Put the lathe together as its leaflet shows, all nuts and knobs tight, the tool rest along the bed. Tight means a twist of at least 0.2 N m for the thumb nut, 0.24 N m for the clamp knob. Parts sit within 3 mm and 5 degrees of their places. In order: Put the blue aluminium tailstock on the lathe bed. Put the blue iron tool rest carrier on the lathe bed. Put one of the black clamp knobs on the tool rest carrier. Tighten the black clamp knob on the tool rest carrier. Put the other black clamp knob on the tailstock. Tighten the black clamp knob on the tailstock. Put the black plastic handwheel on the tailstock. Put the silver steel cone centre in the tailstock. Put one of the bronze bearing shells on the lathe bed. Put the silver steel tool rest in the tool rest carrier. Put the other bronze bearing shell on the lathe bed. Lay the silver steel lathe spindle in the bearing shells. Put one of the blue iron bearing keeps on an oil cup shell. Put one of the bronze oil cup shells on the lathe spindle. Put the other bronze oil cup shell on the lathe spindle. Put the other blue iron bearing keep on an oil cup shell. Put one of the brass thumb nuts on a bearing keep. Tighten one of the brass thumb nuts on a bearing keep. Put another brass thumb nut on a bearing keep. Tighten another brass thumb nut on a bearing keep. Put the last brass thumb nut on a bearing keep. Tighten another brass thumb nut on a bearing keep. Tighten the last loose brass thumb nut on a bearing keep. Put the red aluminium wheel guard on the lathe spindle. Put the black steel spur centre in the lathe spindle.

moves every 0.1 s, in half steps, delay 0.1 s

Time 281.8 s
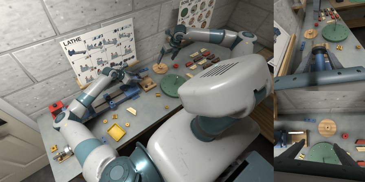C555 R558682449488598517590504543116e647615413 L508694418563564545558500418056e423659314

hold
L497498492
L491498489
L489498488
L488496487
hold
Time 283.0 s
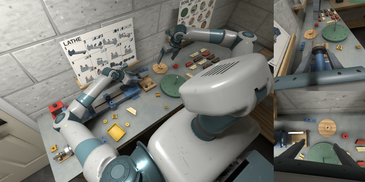C555 R558682449488598517590504543116e647615413 L508694418563563545558500418056e422660313

hold
hold
L495496493
L498496496
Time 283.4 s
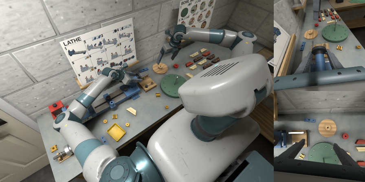C555 R557682449488598517590504543116e647615413 L508694418563563545558500418056e423660313

hold
hold
hold
hold
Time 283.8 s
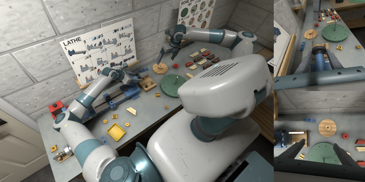C555 R557682449488598517590504543116e647615413 L508694418563563545558500418056e423660314

L500496497
L501496498
hold
hold
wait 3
